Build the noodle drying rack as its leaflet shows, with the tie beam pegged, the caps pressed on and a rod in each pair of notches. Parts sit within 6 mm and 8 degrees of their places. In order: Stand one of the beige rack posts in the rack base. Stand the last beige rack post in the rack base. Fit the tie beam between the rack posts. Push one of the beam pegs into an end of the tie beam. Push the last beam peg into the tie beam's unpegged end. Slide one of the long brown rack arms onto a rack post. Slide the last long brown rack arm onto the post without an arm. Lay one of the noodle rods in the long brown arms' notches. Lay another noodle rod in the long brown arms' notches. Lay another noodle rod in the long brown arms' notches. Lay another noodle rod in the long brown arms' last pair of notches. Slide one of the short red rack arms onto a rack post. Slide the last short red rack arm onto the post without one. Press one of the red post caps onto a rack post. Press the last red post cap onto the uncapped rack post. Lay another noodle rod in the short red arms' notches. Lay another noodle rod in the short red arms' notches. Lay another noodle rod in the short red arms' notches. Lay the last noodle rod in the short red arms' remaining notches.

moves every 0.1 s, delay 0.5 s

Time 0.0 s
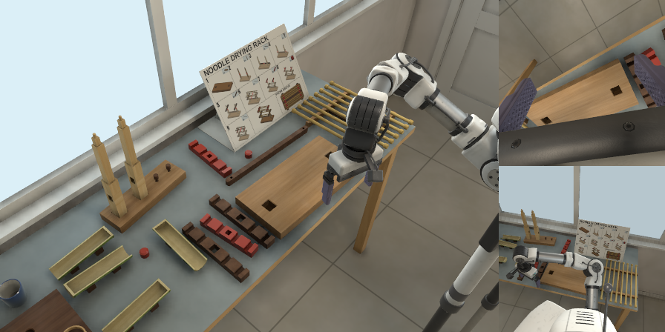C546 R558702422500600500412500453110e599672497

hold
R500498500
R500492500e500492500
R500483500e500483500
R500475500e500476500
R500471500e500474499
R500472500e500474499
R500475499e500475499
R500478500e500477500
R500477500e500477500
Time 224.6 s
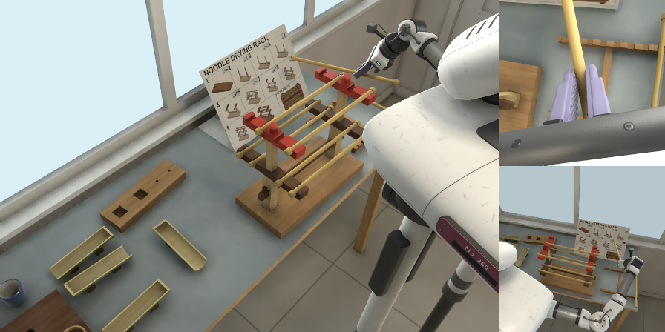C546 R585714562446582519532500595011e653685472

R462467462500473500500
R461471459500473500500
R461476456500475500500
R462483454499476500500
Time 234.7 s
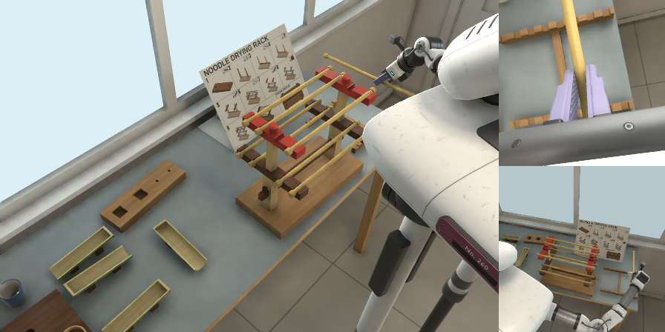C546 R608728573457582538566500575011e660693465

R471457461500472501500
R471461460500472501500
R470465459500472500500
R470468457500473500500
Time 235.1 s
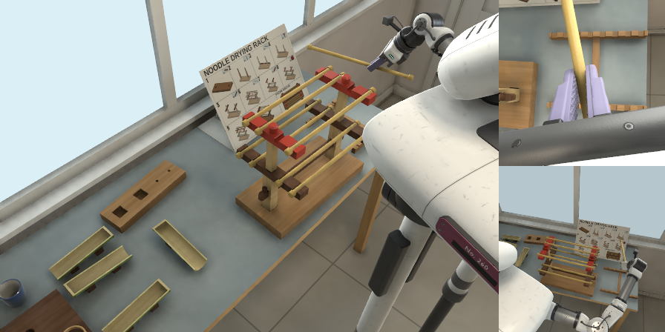C546 R596707560449582525543500590011e659684466

R470471454499473501500
R469476452499473501500
R468480450499473501500
R468486447500473500500
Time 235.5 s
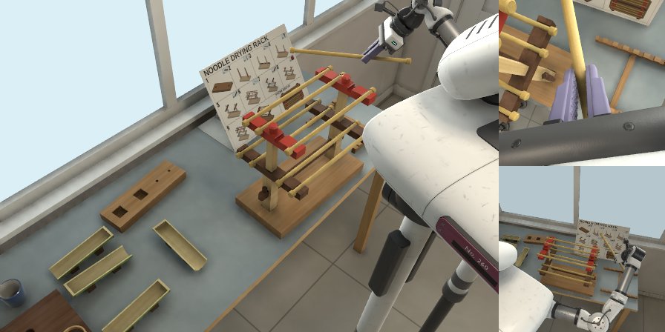C546 R585690544443582505507500600011e656678469

R469492444500474501500e492494507
R470502444500476501500e496491502
R472510447499478501500e496497503
R477519458499483501500
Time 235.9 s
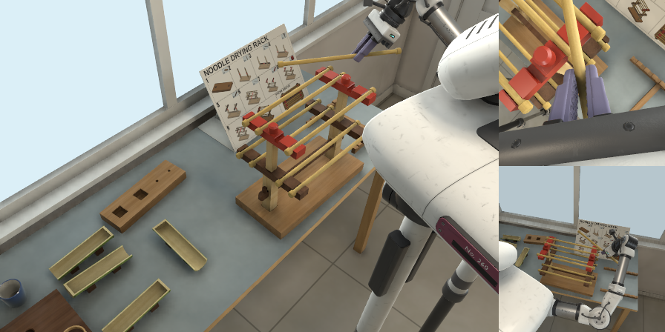C546 R573680526445582484471500596011e652675473

R484524471499487501500
R491525486
R496521496
R499512500
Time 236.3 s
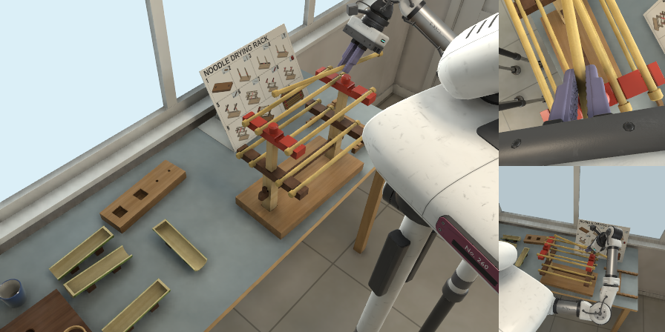C546 R561678504454582467441500581011e650673474

hold
hold
R500500500
hold
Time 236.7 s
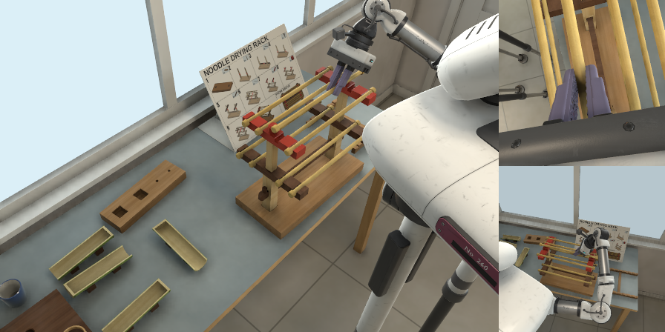C546 R555687494459582460430500571011e649679476

R500503500500499500500
R501507500
R501510500
R500510500
R499510500500500499500
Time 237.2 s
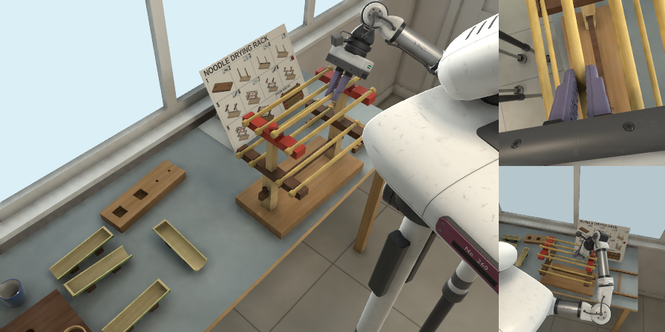C546 R555689494459582460430500571011e650680476

R499509500
R500507500
hold
hold
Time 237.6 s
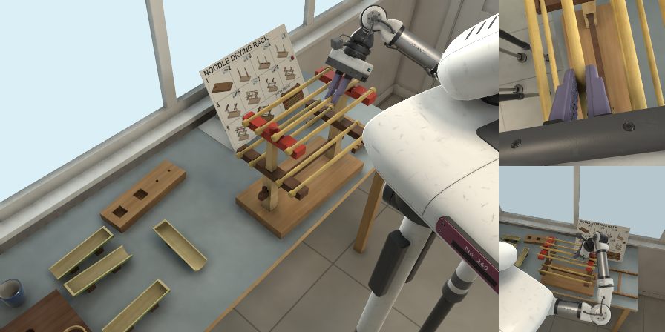C546 R555693494459582460429500571011e650682476

hold
R500500500500500500514
R500500500500500500511
hold
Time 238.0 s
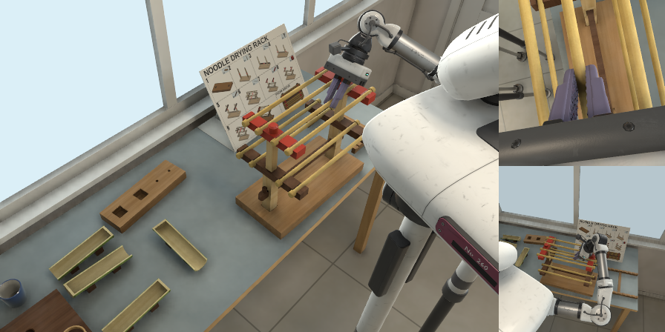C546 R555696494460582459429500571011e650683475

hold
hold
hold
hold
hold
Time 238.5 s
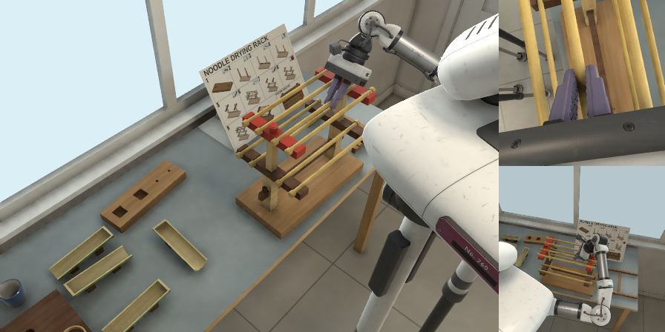C546 R555696494460582459429500571021e650683475

R504492504
R509483507500500500507
R511474504501500499500
R511472497503500497524
R510476491507500493500e504469492
R509484487510500490527e506461487
R509490486513500487500e505459485
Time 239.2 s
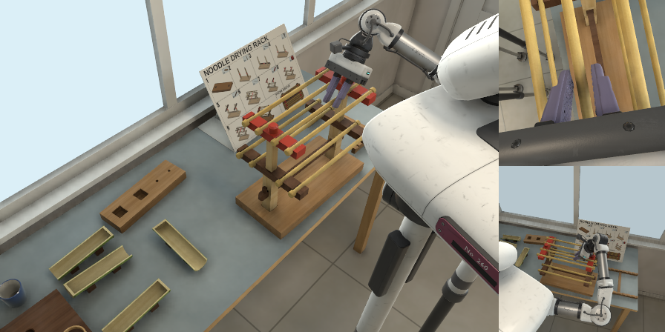C546 R557692495460582459429500571022e650682475

R510492486514500486525e503464486
R510493487514500486500e500468487
R509492487514500486525
R509493488513500486500
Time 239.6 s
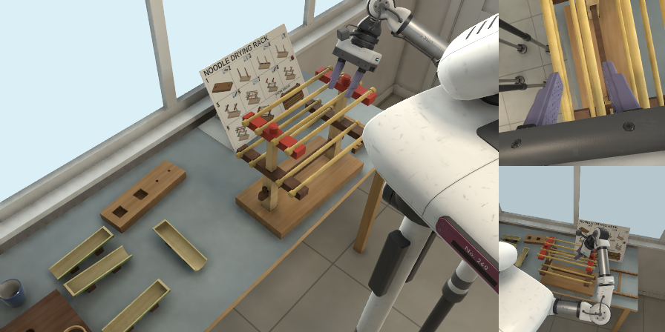C546 R561683493467588467429500571060e652670472

R508493488512500487511
R507494492509500490500
R505495495507500493500
hold
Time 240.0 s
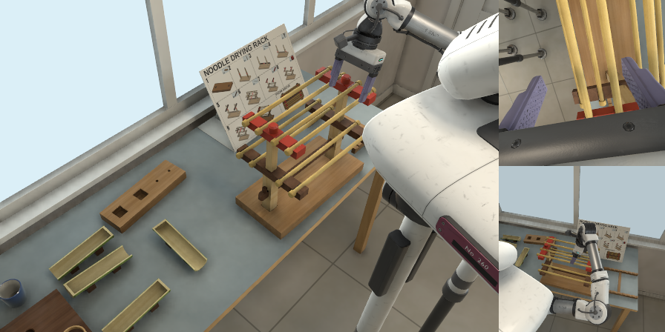C546 R564680487485598485430500571099e652657467

R501499499
hold
hold
hold
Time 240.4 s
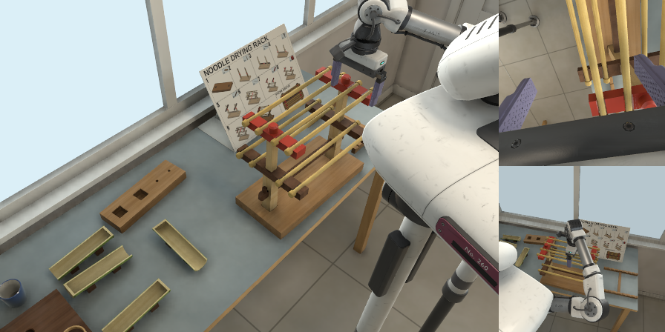C546 R567678484499600499430500571110e651648463

hold
hold
hold
hold
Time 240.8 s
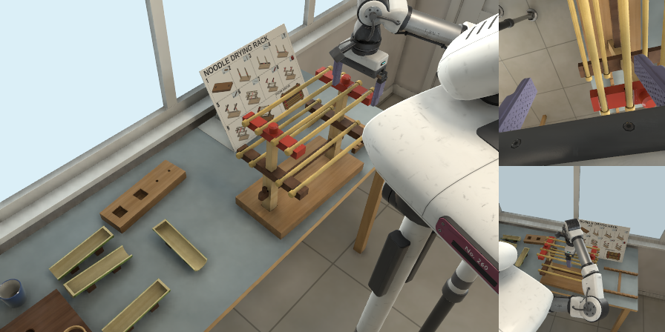C546 R568677484500600500430500571110e651647463

hold
hold
hold
hold
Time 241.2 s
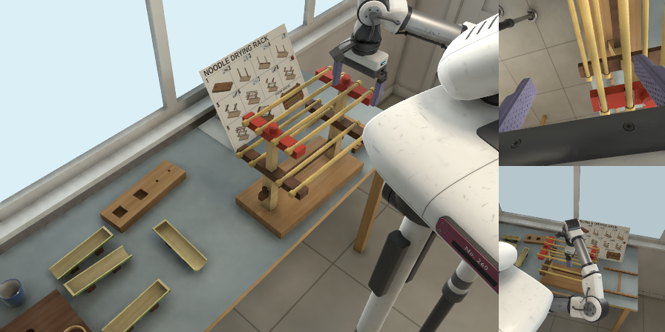C546 R568677484500600500430500571110e651647463

done
